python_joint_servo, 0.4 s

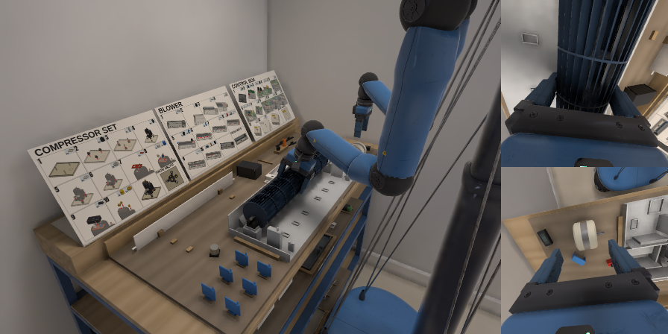R joints 41 -2 112 0 -111 -41, 337 -436 149, 0 0 -100, 0 100 0, 86. L joints -30 -4 102 -9 -82 -60, 436 48 88, 31 0 -95, 95 0 31, 91. Torso joints 814. Base. Camera -1 940 666, 50 -73 -46, -83 -56 -2
right.servo_j([0.712, -0.027, 1.961, 0.004, -1.932, -0.708])
right.gripper.move(0.086)
left.servo_j([-0.527, -0.069, 1.778, -0.157, -1.433, -1.047])
left.gripper.move(0.091)
torso.move(0.814)
base.move(0.000, 0.000, 0.000)

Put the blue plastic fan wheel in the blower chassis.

right.servo_j([0.713, -0.028, 1.962, 0.004, -1.932, -0.709])
left.servo_j([-0.531, -0.070, 1.763, -0.158, -1.417, -1.040])
left.gripper.move(0.082)
